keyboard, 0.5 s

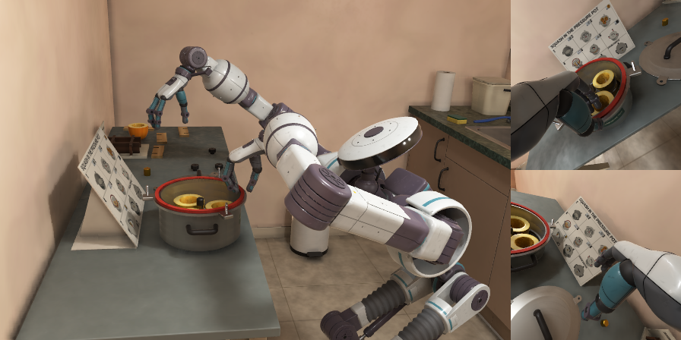R -294 484 1814, 0 100 0, -76 0 -65, 103, tips 21 -4 153, 34 119 155, 9 119 155. L -19 599 1483, 0 100 0, 100 0 5, 22, tips 21 -37 153, 33 -79 154, 9 -79 154. Base. Camera 762, 1 34 94, 100 -4 0

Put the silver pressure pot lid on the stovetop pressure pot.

R> d21 f34 w6 e6 x13 thumb 0 7 0 index 0 -8 0 middle 0 -8 0 L> a2 r27 s28 z16 thumb 0 9 0 index 0 -8 0 middle 0 -10 0
